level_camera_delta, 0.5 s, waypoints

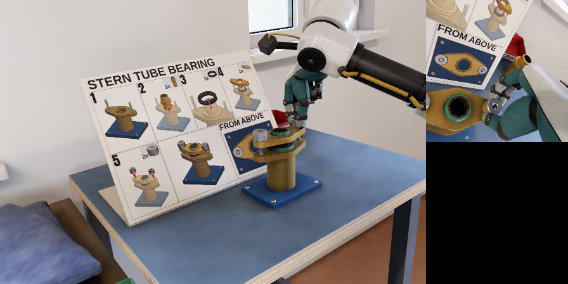R 158 241 746, 0 100 0, -14 0 99, 17, tips 21 31 124, 26 63 126, 7 62 125, -10 43 56, -22 42 51. Base. Camera 383, -3 34 94, 100 9 0

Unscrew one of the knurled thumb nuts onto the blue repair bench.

R498499500499483500485t498548470i492470485m498476486r500500500l500500500 B500500500
